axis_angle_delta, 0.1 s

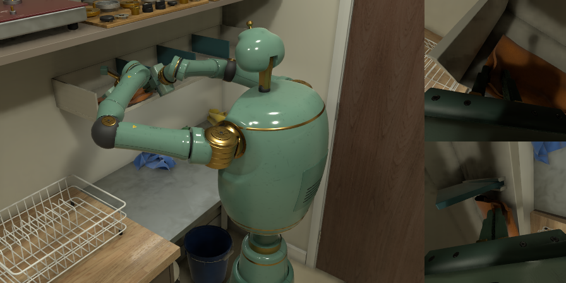R 547 29 1312, 83 0 -56, -56 0 -83, 3. L 562 228 1309, 74 13 -66, 26 -96 9, 26. Base. Camera -610 1098 1919, 54 -69 -48, -79 -61 -1

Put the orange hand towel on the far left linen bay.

right rotation: 0.04 -0.99 -0.09 0.1; gripper: 0.0
left position: 0.0 0.0 0.1; rotation: 0.53 -0.83 0.15 0.1; gripper: 2.1
base: 0.0 0.0 0.0
